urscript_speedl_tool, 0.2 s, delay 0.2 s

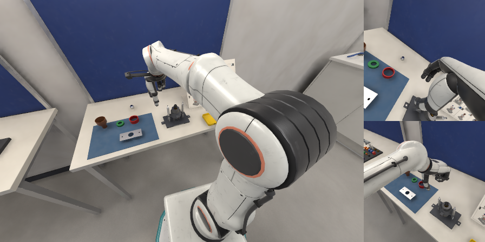R -155 406 578, 0 100 1, -35 -1 94, 67, tips 22 23 176, 34 111 178, 9 111 178, -14 57 94, -31 56 85. Camera 592, 0 72 70, 100 0 0

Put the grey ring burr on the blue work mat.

speedl(in_tool([-0.186, -0.054, -0.004, 0.00, 0.00, 0.00]), a=5)
rq_move(143)
set_thumb([0.000, 0.005, 0.000])
set_index([0.000, -0.007, -0.002])
set_middle([0.000, -0.006, -0.001])
set_ring([0.000, 0.000, -0.005])
set_little([-0.004, 0.000, -0.001])
